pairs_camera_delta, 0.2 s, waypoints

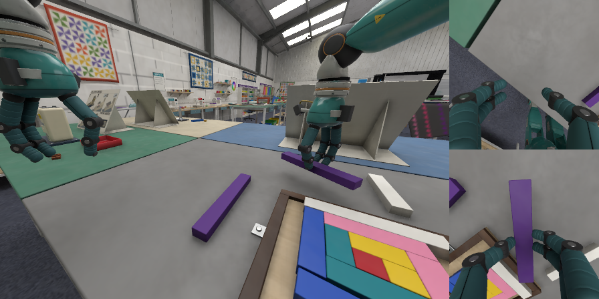R 219 29 361, -1 94 33, 89 -14 43, 25, tips 0 -22 145, 12 20 147, -12 20 146. L -280 -1 263, 0 94 34, 99 -5 14, 57, tips 0 38 145, 12 -36 147, -12 -37 147. Base. Camera 218, 0 -94 -33

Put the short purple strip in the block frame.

R: position x=-17 y=+3 z=-21 rotation rx=+0.1 ry=+8.3 rz=+2.8 grip=-15 thumb thumb_x=+0 thumb_y=+10 thumb_z=-4 index index_x=+0 index_y=-9 index_z=-2 middle middle_x=+0 middle_y=-8 middle_z=-2 | L: position x=+0 y=+0 z=+0 grip=+1 thumb thumb_x=+0 thumb_y=+0 thumb_z=+0 index index_x=+0 index_y=+0 index_z=+0 middle middle_x=+0 middle_y=+0 middle_z=+0 | base forward=+0 left=+0 turn_left=+0.0
